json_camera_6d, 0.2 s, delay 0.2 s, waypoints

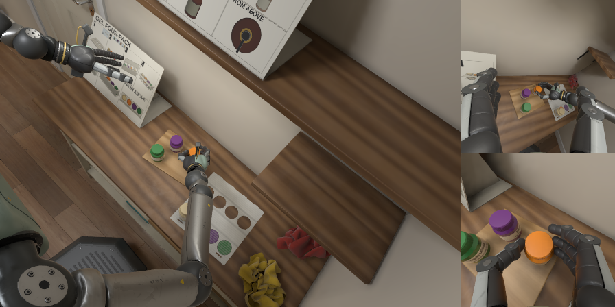R -149 -3 1176, -15 -41 90, 98 3 17, 41, tips 0 -29 144, 23 25 145, 0 30 146, -23 33 146. L -337 -256 891, 77 12 62, 48 53 -70, 126, tips 0 76 145, 23 -74 147, 0 -74 147, -23 -74 147. Base. Camera 1105, 17 -49 -86
{"right": {"position": [-0.149, -0.003, 1.176], "rotation": [0.096, -0.910, -0.404, 0.985, 0.027, 0.172], "gripper": 0.041, "thumb": [0.000, -0.029, 0.144], "index": [0.023, 0.025, 0.145], "middle": [0.000, 0.030, 0.146], "ring": [-0.023, 0.033, 0.146]}, "left": {"position": [-0.337, -0.256, 0.891], "rotation": [0.415, -0.840, -0.349, 0.481, 0.528, -0.700], "gripper": 0.126, "thumb": [0.000, 0.076, 0.145], "index": [0.023, -0.074, 0.147], "middle": [0.000, -0.074, 0.147], "ring": [-0.023, -0.074, 0.147]}, "base": [0.000, 0.000, 0.000]}

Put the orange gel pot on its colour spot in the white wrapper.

{"right": {"position": [-0.142, -0.017, 1.147], "rotation": [0.083, -0.913, -0.398, 0.985, 0.015, 0.173], "gripper": 0.027, "thumb": [0.000, -0.016, 0.141], "index": [0.023, 0.021, 0.145], "middle": [0.000, 0.022, 0.145], "ring": [-0.023, 0.021, 0.144]}, "left": {"position": [-0.337, -0.256, 0.891], "rotation": [0.417, -0.839, -0.349, 0.477, 0.529, -0.702], "gripper": 0.126, "thumb": [0.000, 0.076, 0.145], "index": [0.023, -0.074, 0.147], "middle": [0.000, -0.074, 0.147], "ring": [-0.023, -0.074, 0.147]}, "base": [0.000, 0.000, -0.001]}
